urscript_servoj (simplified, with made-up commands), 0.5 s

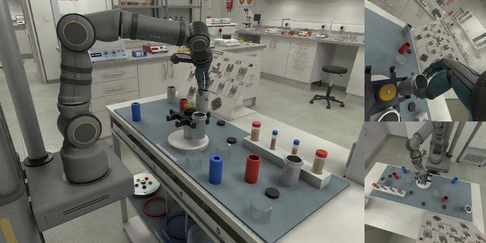R joints -3 1 -25 98 36 63 -75, 468 -59 202, 6 -3 -100, 76 64 2, 37, tips 13 14 104, 17 63 105, 3 64 106. Torso joints 502. Base. Camera -64 -711 462, 51 75 -42, 83 -56 1
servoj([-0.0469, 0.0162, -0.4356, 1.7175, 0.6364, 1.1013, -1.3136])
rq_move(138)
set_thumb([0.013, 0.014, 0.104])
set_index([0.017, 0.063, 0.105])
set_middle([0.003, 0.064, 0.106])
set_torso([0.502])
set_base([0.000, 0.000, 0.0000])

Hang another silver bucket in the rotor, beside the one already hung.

servoj([-0.0401, 0.0400, -0.4317, 1.8434, 0.7004, 0.9890, -1.4237])
rq_move(184)
set_thumb([0.015, 0.035, 0.099])
set_index([0.017, 0.050, 0.102])
set_middle([0.004, 0.055, 0.103])
